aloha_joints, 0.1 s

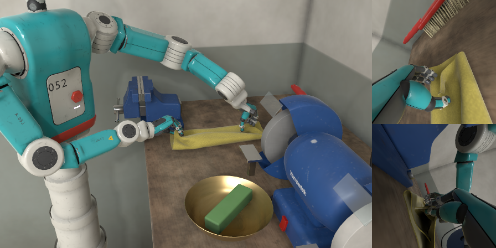R joints 23 -4 -75 83 -22 -12 24, 230 230 29, 43 59 -68, 6 73 68, 0, tips 10 28 83, 16 33 83, 5 33 84, -8 29 81, -17 30 72. L joints 55 59 -65 74 36 -80 99, 368 386 25, 0 1 -100, -20 -98 -1, 38, tips 10 -7 82, 14 -55 83, 3 -55 82, -8 -55 80, -18 -56 72. Torso joints 421. Camera 713 -398 492, -52 71 -48, 81 59 0
[0.959, 1.028, -1.136, 1.291, 0.625, -1.391, 1.731, 0.60, 0.010, -0.007, 0.082, 0.014, -0.055, 0.083, 0.003, -0.055, 0.082, -0.008, -0.055, 0.080, -0.018, -0.056, 0.072, 0.397, -0.068, -1.316, 1.446, -0.381, -0.208, 0.415, 0.00, 0.010, 0.028, 0.083, 0.016, 0.033, 0.083, 0.005, 0.033, 0.084, -0.008, 0.029, 0.081, -0.017, 0.030, 0.072, 0.421]

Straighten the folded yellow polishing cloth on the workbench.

[0.955, 1.024, -1.137, 1.285, 0.622, -1.384, 1.733, 0.60, 0.010, -0.007, 0.082, 0.014, -0.055, 0.083, 0.003, -0.055, 0.082, -0.008, -0.055, 0.080, -0.018, -0.056, 0.072, 0.397, -0.068, -1.316, 1.446, -0.382, -0.209, 0.415, 0.00, 0.012, 0.052, 0.071, 0.012, 0.021, 0.078, 0.003, 0.026, 0.080, -0.008, 0.029, 0.081, -0.017, 0.030, 0.073, 0.421]
